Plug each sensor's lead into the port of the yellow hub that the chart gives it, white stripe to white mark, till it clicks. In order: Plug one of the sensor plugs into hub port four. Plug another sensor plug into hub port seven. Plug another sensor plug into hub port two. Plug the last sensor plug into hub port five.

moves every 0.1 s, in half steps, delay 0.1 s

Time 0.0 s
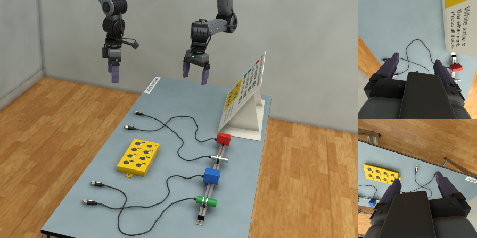C529 R453706698502600499474501597094e410602749 L540718735499600500577501436094e577673815

hold
B502501500
B507503499
B514505497
B522507495
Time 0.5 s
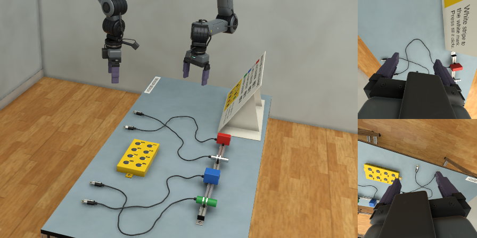C529 R453706695502600499475501597094e411602746 L540718732499600500576501435094e577673811

B529510494
B536512493
B542514491
B547516490
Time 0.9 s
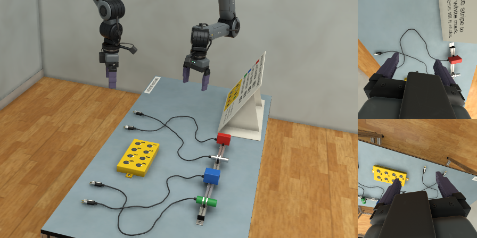C529 R452706680502600499477501597094e410602732 L539718715499600500575500434094e578673793

B551518489
B556519489
B560520488
B562521487
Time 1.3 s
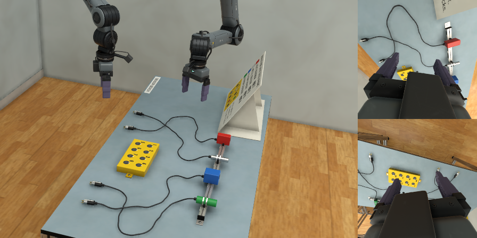C529 R449706656502600499480501598094e409602710 L537718687499600500573500431094e579673765

B564522486
B566523486
B566523487
B566522487
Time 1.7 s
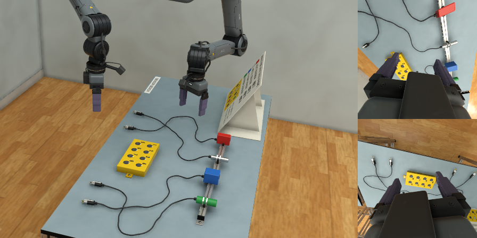C529 R444706627502600499485501599094e407602683 L534718655499600500570500428094e579673731

B565522487
B563521487
B561520487
B558519488
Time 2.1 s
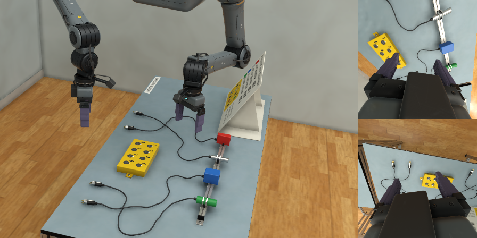C529 R439706600502600499489501599094e404602657 L530718624499600500567500425094e578673698

B553518489
B548517490
B543515491
B537513492
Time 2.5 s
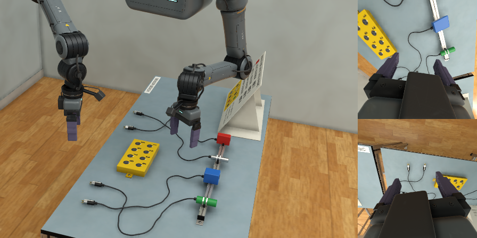C529 R434706579502600499492501600094e400602637 L525718600499600500564500423094e576673673

B530511494
B524508495
B517506496
B510504498
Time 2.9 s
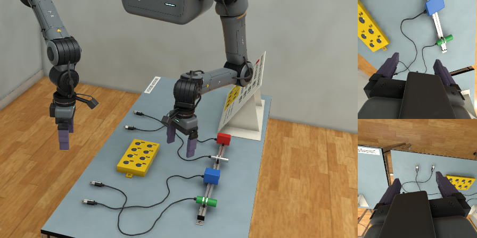C529 R431706568501600499493501600094e399602627 L522718588499600500563501422094e574673660

hold
hold
hold
hold
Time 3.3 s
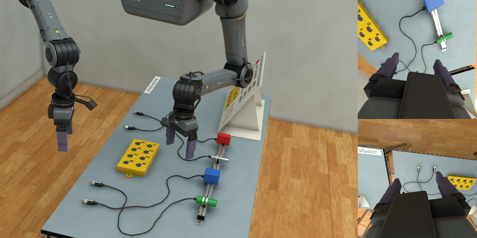C529 R431706568501600499493501600094e399602626 L523718588499600500563501422094e574673659

hold
hold
R500502500 L500502500
R500514500e500514500 L500514500e500514500
R500528500e500528500 L500528500e500530500
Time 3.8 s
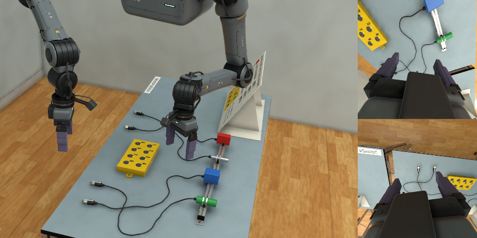C529 R431707567501600499493501600094e399603626 L523719587499600500563500422094e574674659

R501536503e500538500 L499536502e501538498
R500530500e500532500 L500530500e501534498
R500520500e500520500 L501518498e500520500
Le500506500
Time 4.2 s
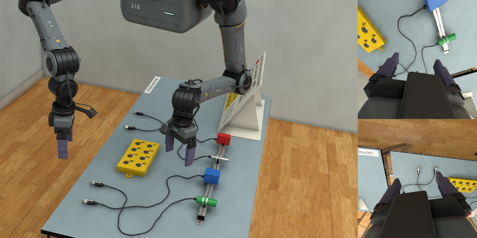C529 R431714568501600499493501600094e399610626 L523725588499600500563501422094e574681659

hold
hold
R500500500 L497502501500502500495
R496494502 L484502499493508503500
R491484504 L467500500487516506486
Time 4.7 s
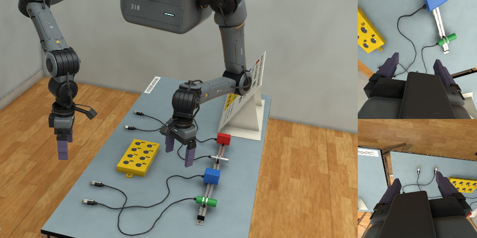C529 R431713568502600499493501600094e398609627 L522726587499600499562500421094e574681659

R481472507 L448502503481526507500
R473460509 L430504503475536513472
R468452513 L408508503469546518500
R466450516 L391514507466552524481
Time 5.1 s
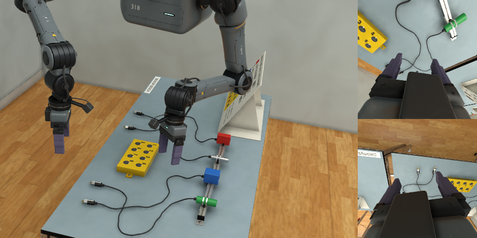C529 R426706569501600499493502600094e392604630 L509726588489598484543490410066e573680664

R466446516 L384522507469554530500e399486607
R467448515e475448520 L391526511475550532500e382478603
R480468509e489460510 L434518510485530519500e432486554
L479506503493510507500e495498508
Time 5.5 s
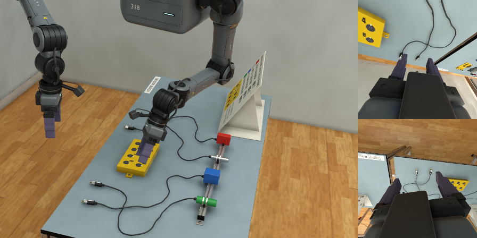C529 R419695573501600499494501600094e387595634 L486731590462589474511477403052e555678680

R503498499 L497502501498504503495e515502491
R491484506 L460520508499518513500e478502493
R479468510 L415544515497536527500e451508481
R477470509 L400560519504542535500e457518444
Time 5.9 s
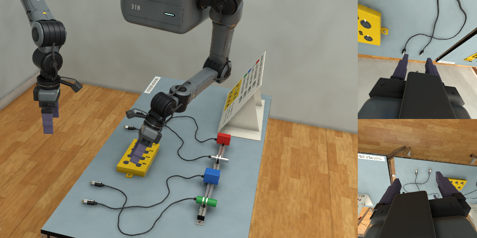C529 R418692574501600499493501600094e385593636 L479735590453585476502474403047e552679677

R485480505 L413566521515538536500e460522418
R494490501 L432566518526528531500e455518410
L444560517529520525500
L464548512529512518500
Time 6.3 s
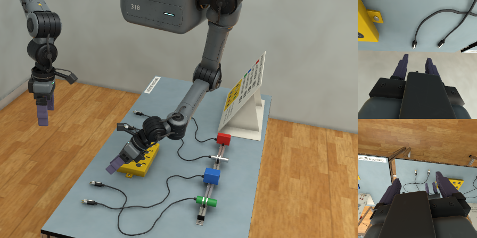C529 R415688575501600499493501600094e384591637 L461749595430572501483484403047e543683659

L477538509526506512500
L487526506519502507500
L493516503512502503500
L499508502
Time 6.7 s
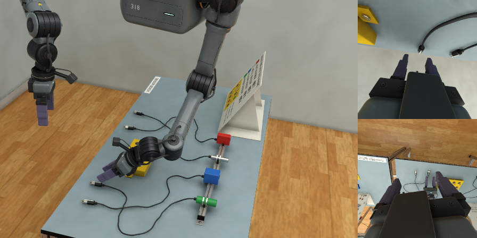C529 R415688575501600499493501600094e384591637 L456756597425564515480499402047e539683648

hold
L499502502
hold
L498502499500500500503
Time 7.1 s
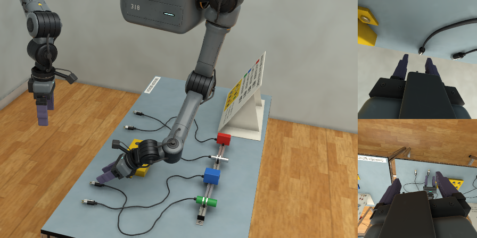C529 R415689575501600499493501600094e384591637 L456757597425564516479500402047e539683648

L493510496500498500500
L484520492500498500492
L481524493
L484522495500498500485
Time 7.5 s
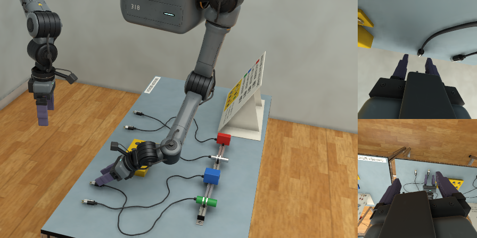C529 R415689575501600499493501600094e384591637 L454760596425564516480500402050e537683645

L492520497
L496518500500500500500
L498510499
hold
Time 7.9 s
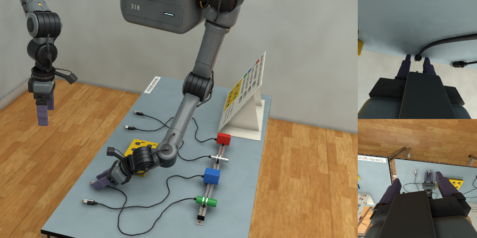C529 R415689575501600499493501600094e384591637 L452763595424564515480500402035e537682642

hold
L499502502500500500465
hold
hold
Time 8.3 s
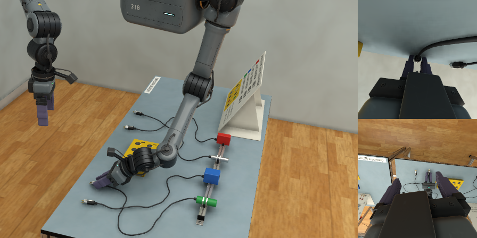C529 R415689575502600499493501600094e384591637 L452763595424563515480500402016e537682642

hold
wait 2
L503482502498502499500
L508460503493508500500
L518446502472524503500
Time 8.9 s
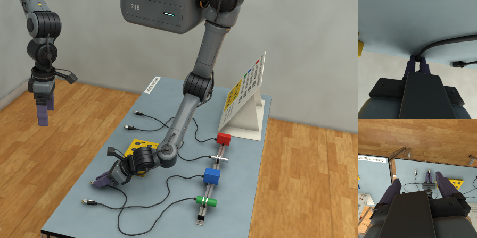C529 R415689575501600499493501600094e384591637 L453761595425564515479499402015e537683645

L523444501452542508500
L527452505442554508500
L528462508437558510500
L529468511435560509500
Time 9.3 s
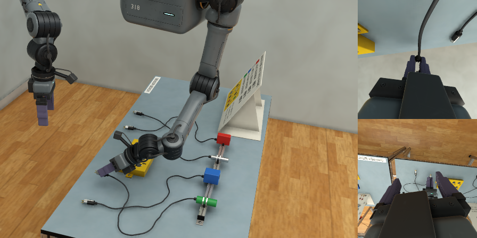C529 R415688575502600499493501600094e384591637 L458750596427566516450464421015e548684647

L530472512437560510500
L532476513437560510500
L534480517438560508500
L535484520438562508500
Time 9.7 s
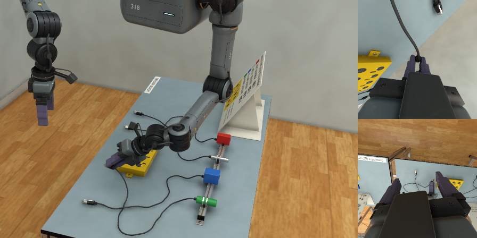C529 R415688575502600499493501600094e384591637 L465744599430569515429433477015e561684646

L535486520440562509500
L538492519440562509500
L538494522440564509500
L538496522441564507500
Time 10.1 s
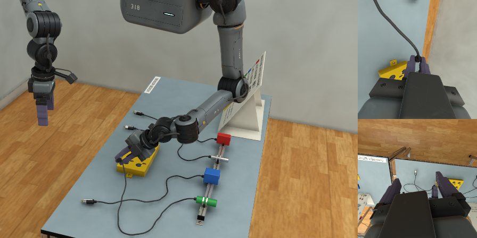C529 R415689575502600499493501600094e384591637 L473742603433572515438434543015e575681644

L537498521442566508500
L535502520442566508500
L535506523442566508500
L537510528442566508500
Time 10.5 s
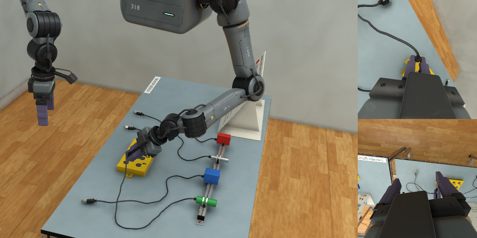C529 R415688575502600499493501600094e384591637 L481741607436575515476462589015e587677640

L536514532447564509500
L530524538458550506500
L522534544471534505500
L509536541486518503500
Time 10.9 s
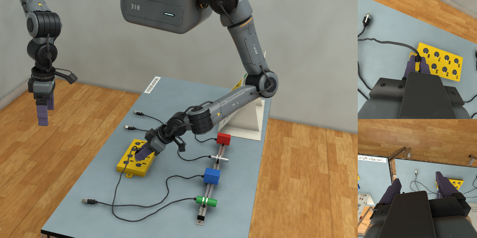C529 R415688575502600499493501600094e384591637 L488746615438577515519496598015e596672641

L499528528
L495514511
hold
L500500500
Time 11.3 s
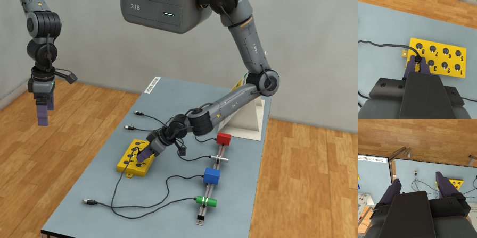C529 R415689575501600499493501600094e384591637 L488750620438577515523500597015e595673643

Le497502508
hold
hold
hold
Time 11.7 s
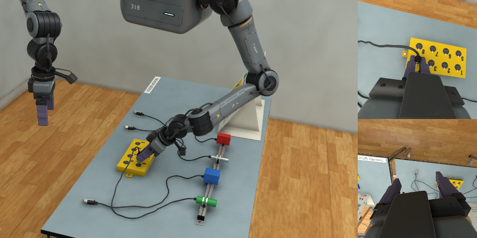C529 R415689575501600499493501600094e384591637 L488750620438577515523500597015e595673644

L501502503497502501500
L500504504494502501500
L500506504
L499506502
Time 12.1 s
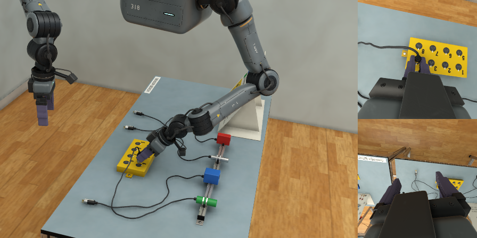C529 R415689575502600499493501600094e384591637 L488751621438577514524502597015e595673645

hold
hold
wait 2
L500502500
L502504501
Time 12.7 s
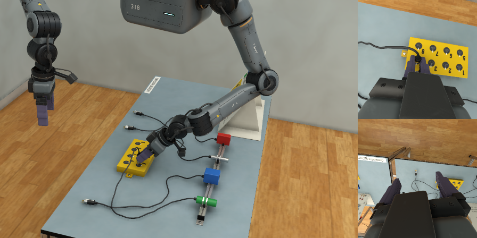C529 R415689575501600499493501600094e384591637 L488752621438577514524502597015e595673645

L502508501
L502510501
L500510500
L500512500
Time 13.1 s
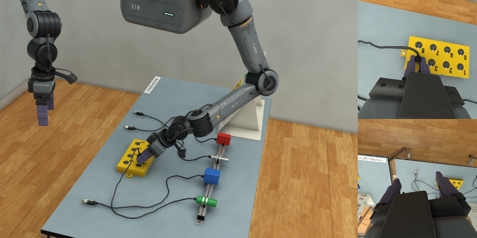C529 R415689575501600499493501600094e384591637 L488753621438577514524502597015e595673645

L500514500
L500516500
L500518500
L500516500
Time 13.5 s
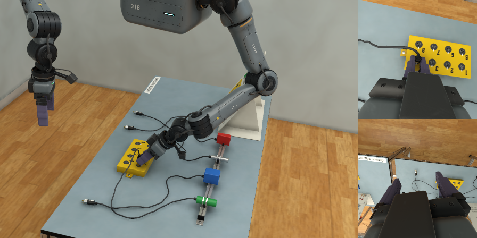C529 R415689575502600499493501600094e384591637 L488755621437577514524502597015e594673645

L500500500500500500500
hold
hold
hold
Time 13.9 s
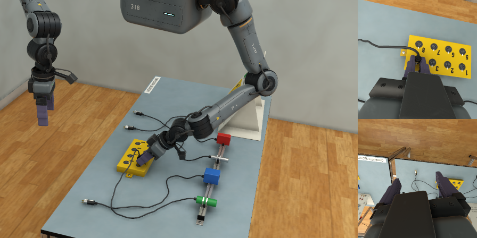C529 R415689575501600499493501600094e384591637 L488755621437577514524502597015e594674645

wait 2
L500498500499500497500
hold
L502496501
hold
